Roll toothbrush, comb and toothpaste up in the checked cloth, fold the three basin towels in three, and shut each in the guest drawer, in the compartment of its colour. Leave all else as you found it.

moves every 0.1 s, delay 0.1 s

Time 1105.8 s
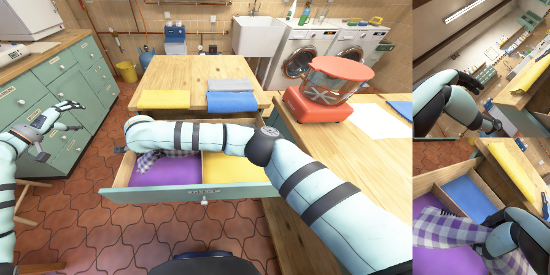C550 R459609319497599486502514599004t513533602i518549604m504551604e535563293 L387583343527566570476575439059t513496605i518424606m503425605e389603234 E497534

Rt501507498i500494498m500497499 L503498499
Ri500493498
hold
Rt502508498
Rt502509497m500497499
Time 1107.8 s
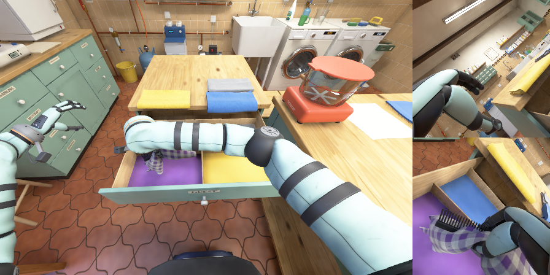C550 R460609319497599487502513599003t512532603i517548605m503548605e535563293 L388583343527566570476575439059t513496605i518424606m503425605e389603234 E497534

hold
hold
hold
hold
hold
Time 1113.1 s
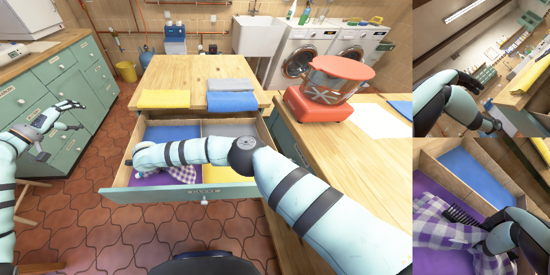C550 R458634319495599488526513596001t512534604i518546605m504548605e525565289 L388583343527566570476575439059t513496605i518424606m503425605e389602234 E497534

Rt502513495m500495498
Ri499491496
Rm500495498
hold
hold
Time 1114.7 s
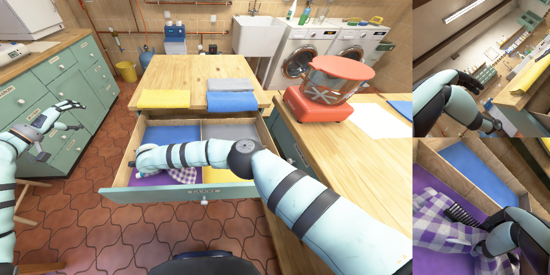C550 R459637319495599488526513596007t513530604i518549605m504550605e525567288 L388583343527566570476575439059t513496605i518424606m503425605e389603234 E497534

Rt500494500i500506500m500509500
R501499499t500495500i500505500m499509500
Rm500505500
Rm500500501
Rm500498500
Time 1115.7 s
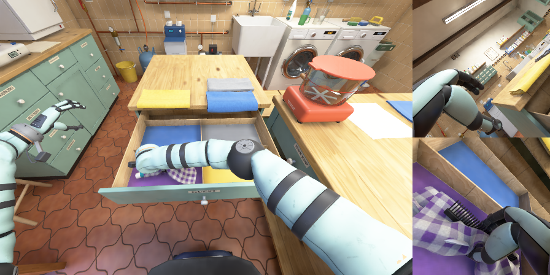C550 R459638319495599488526513596031t512518604i518561605m503562605e525567288 L388583343527566570476575439059t513496605i518424606m503425605e389602234 E497534

hold
Rt500498500i500502500m500502500
Rt500494500i500506500m500505500
hold
hold
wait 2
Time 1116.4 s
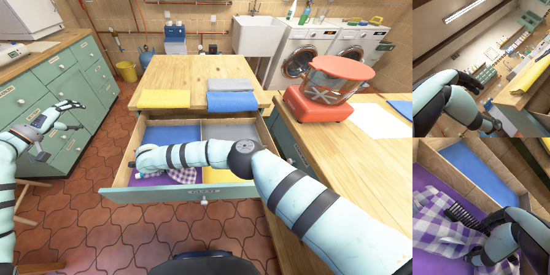C550 R459638319495599488526513596044t512511604i518568605m503567605e525567288 L388583343527566570476575439059t513496605i518424606m503425605e389602234 E497534

Rt501498500i500502500m500502500
R502497500t501494500i500506500m500506500
hold
R501498499t500496500i500504500
hold
hold
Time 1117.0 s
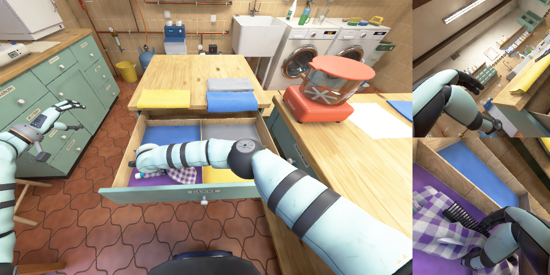C550 R459637319495599488526513596055t513505604i518573605m503573605e525567288 L388583343527566570476575439059t513496605i518424606m503425605e389602234 E497534

Rt500498500i500502500m500502500
Rt500497500i500503500m500503500
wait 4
R501491500
R501483501
R501481500
R501481500
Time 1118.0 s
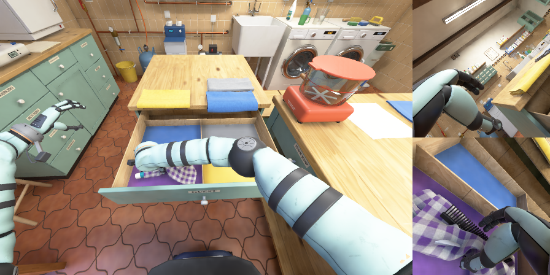C550 R459634320494599488526513596061t513503604i518576605m503576605e526565289 L388583343527566570476575439059t513496605i518424606m503425605e389602234 E497534

R502481500
R503480500500499500500
R509477502500497500500
R518473506500495500500
R521472507500493500500e525481512
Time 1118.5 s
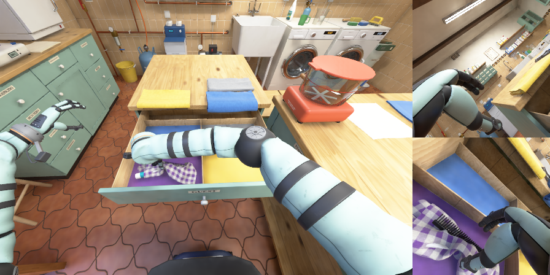C550 R461624321495599488524513596061t513502604i518576605m503576605e530559292 L388583343527566570476576439059t513496605i518424606m503425605e389603234 E497534

R522473506499493500500
R522473507499493500500
R520476508500494500500
R513486505500496500500
hold
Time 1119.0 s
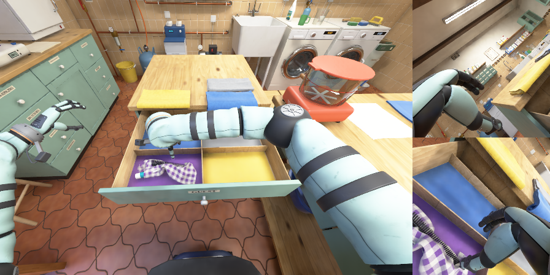C550 R472610325496599488511513599061t513502604i518576605m503576605e545550298 L388583343527566570476576439059t513496605i518424606m503425605e389603234 E497534

R501498499
hold
Le505503504
Le522513517
L501497499e540521531
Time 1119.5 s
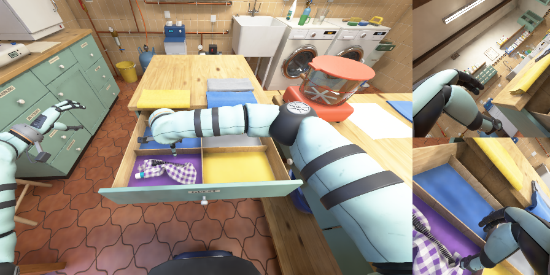C550 R473609325496599487510513599061t513502604i518576605m503576605e546549298 L388583343527566571476576439059t513496605i518424606m503425605e389603234 E497534

Le548518540
Le550510543
Le550500546
Le548491547
Le545481547
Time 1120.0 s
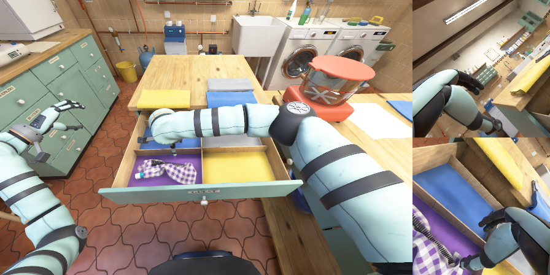C550 R473609325496599487510513599061t513502604i518576605m503576605e546549298 L387582343527565571476576440059t513497605i518424606m503425605e414610254 E497534

L501498499499499500500e540473546
Le535465544
Le530457542
Le524450540
Le517444536
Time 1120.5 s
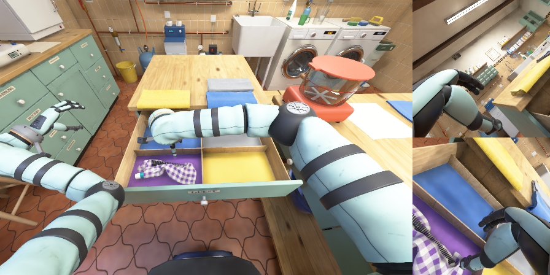C550 R473609325496599487510513599061t513502604i518576605m503576605e546549298 L387583343527565571477576440059t513497605i518424606m503425605e436595278 E497534

L501498499e510439531
Le503437524
Le496440517
L502496498e494457509
Le497484503
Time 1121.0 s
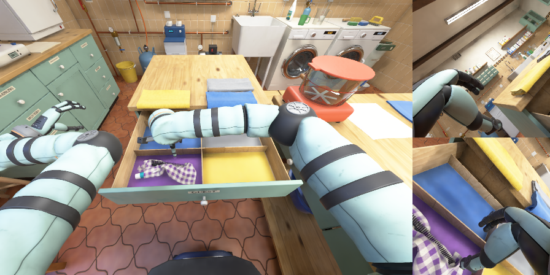C550 R473609325496599487510513599061t513502604i518576605m503576605e546549298 L387583343527564572477577440059t513497605i518424606m503425605e440561293 E497534

hold
hold
hold
B501500500
B510499500
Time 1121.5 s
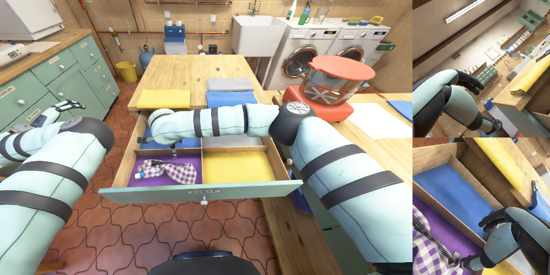C550 R473609325496599487510513599061t513502604i518576605m503576605e546549298 L387583343527565571477576439059t513497605i518424606m503425605e439556294 E497534

B522497501
B531496502
B531496501
B522497501
hold
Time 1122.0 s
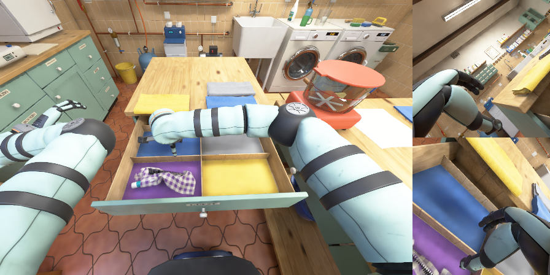C550 R473610325496599486510514599061t513502604i518576605m503576605e546550297 L388583343527566570476575438059t513497605i518424606m503425605e440557293 E497534

hold
hold
hold
hold
hold
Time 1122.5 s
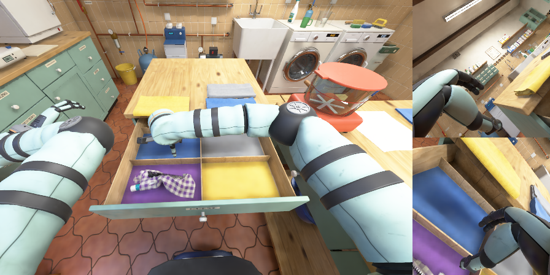C550 R473609326496599488510513599061t513502604i518576605m503576605e546550299 L387582343527565571477576439059t513497605i518424606m503425605e439556295 E497534

hold
hold
hold
hold
hold
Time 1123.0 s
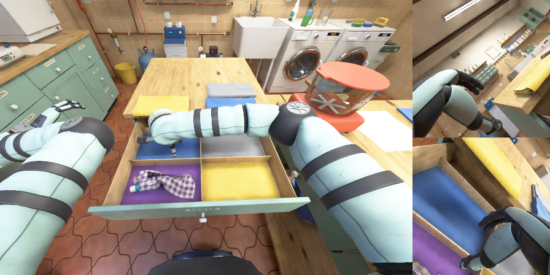C550 R473609325496599487510513599061t513502604i518576605m503576605e546549298 L387583343527565571477576439059t513497605i518424606m503425605e439556294 E497534

L500497499499499500500
L496493498498498498500
L492489497496497497500e497508499
L489485497494496496500e497512498
L487482498493494494500e496513498
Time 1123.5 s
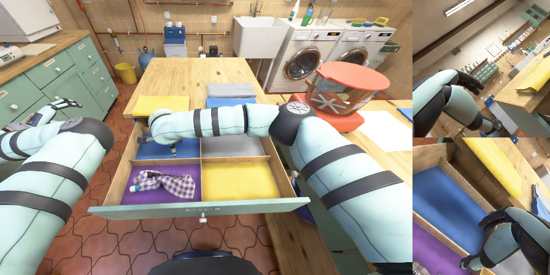C550 R473609325496599487510513599061t513502604i518576605m503576605e546549298 L385581343527568569480574435059t513497605i518424606m503425605e439557294 E497534

L486477499492492493500e496514497
L486472500491490492500e495516496
L488467503492488490500e495517496
L492463506493486490500e495519496
L497459510494485490500e495520495
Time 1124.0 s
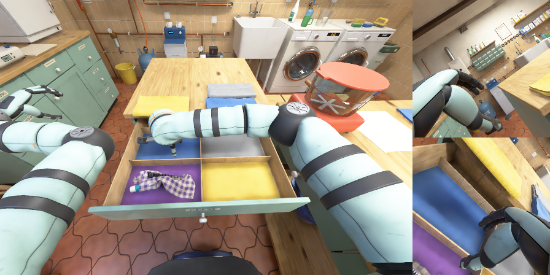C550 R473609325496599487510513599061t513502604i518576605m503576605e546550298 L377569343527575561502563422059t513497605i518424606m503425605e437563293 E497534

L505457514496485489500e495521493
L514457518499484489500e495523492
L522459522503484490500e493527490
L529465524507487491500e488532486
L534475525510490494500e481537481
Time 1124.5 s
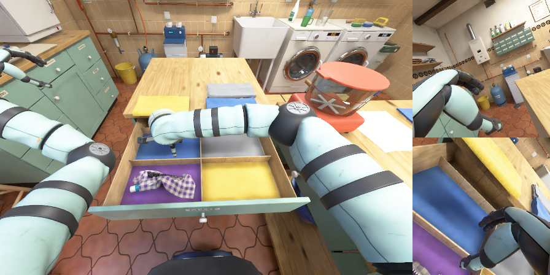C550 R473609325496599487510513599061t513502604i518576605m503576605e546549298 L381547352524574563537553424059t513497605i518424606m503425605e434574289 E497534

L539487524512495501500e473540474
L545500521512503513500e465538468
L549512517510508528500e459530465
L541523513508507540500e452521462
L515530506510501540500e443511456
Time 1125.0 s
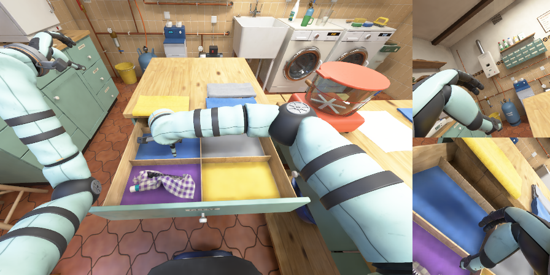C550 R473609325496599487510513599061t513502604i518576605m503576605e546549298 L403543365509564576529571436059t513497605i518424606m503425605e417592276 E497534

L484530497514495527500e439503450
L467522487517497512500e443495449
L468515481517504503500e452489451
L479513479513510500500e462485457
L490516478506515500500e470482463
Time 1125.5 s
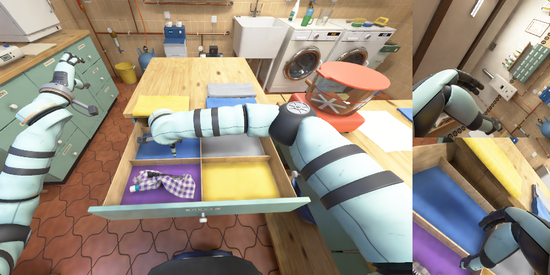C550 R473609325496599487510513599061t513502604i518576605m503576605e546549298 L396555362484541590497591458059t513497605i518424606m503425605e387592250 E497534

L498522479499518500500e475481469
L502526480494518499500e480481474
L503529480489516499500
L502528480487514500500
L501526482487512500500
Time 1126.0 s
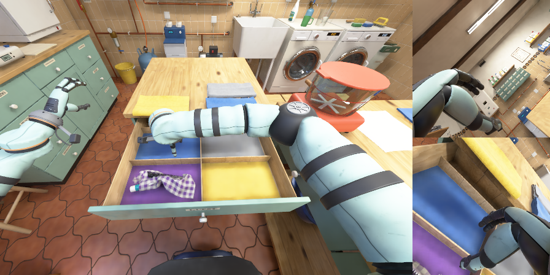C550 R473609325496599487510513599061t513502604i518576605m503576605e546549298 L395569352513545588486589457059t513497605i518424606m503425605e374582232 E497534

L501522484487509499500e493486491
L500517487489506499500e495490494
L500511491493503500500e497493497
L501504495496502500500e499497500
hold
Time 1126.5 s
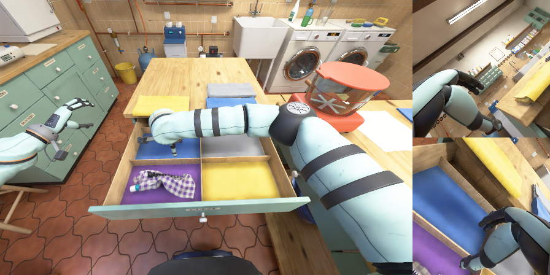C550 R473609325496599487510513599061t513502604i518576605m503576605e546550298 L395583345525562574479579442059t513497605i518424606m503425605e370576226 E497534

hold
hold
hold
hold
Le499497503
L501498499e498492503
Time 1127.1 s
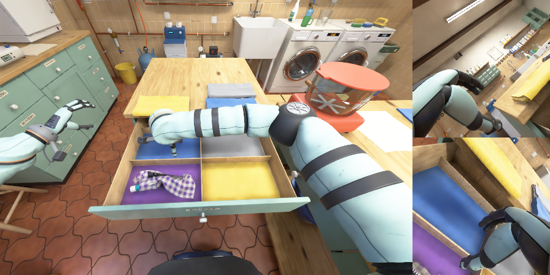C550 R473609326496599487510513599061t513502604i518576605m503576605e546550298 L395583345526563573479578441059t513497605i518424606m503425605e369575226 E497534

Le498492503
Le498492503
Le498493503
Le498492503
Le498492503
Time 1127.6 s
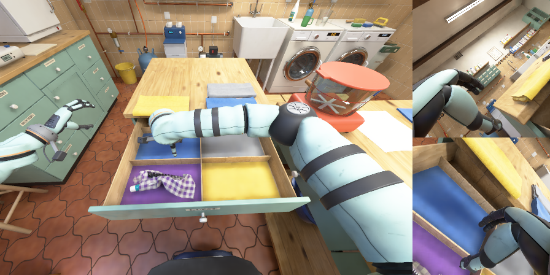C550 R473609325496599487510513599061t513502604i518576605m503576605e546549298 L395583345526563573479578441059t513497605i518424606m503425605e368570226 E497534

Le499492503
Le499492504
Le498490504
Le498488505
Le498485505
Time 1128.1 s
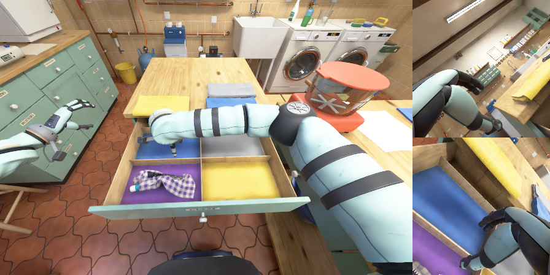C550 R473609325496599487510513599061t513502604i518576605m503576605e546549298 L395583345526563573479578441059t513497605i518424606m503425605e367565227 E497534

Le498481506
Le499477508
Le499483507
hold
hold
